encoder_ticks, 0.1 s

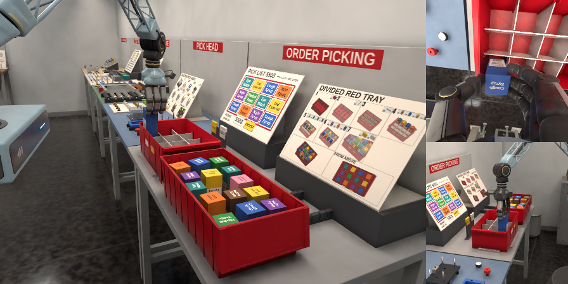R joints -44 44 14 87 -8 48 138, 504 625 218, -3 7 -100, 19 -98 -8, 47, tips 0 -35 176, 30 28 177, 0 35 178, -30 34 178. Torso joints 628. Base. Camera 380 -726 508, 27 91 -31, 96 -28 2
1549,2553,2207,3036,1961,2589,3614,47,0,-35,176,30,28,177,0,35,178,-30,34,178,628,0,0,2048

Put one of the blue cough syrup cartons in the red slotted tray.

1542,2588,2194,3051,1956,2533,3612,32,0,-25,173,30,28,177,0,27,176,-30,26,176,628,0,0,2048
